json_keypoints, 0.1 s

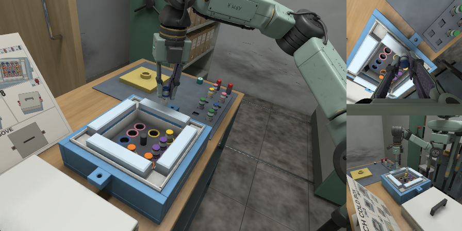R 714 -8 972, 0 0 -100, -75 -66 0, 20. Base. Camera 488 452 1260, 31 -75 -58, -87 -47 13
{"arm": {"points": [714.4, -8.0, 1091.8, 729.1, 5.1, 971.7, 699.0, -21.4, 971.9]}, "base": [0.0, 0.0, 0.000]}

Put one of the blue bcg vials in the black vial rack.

{"arm": {"points": [728.4, 42.9, 1089.8, 743.7, 49.9, 969.7, 712.4, 35.7, 969.9]}, "base": [0.1, 0.0, 0.000]}
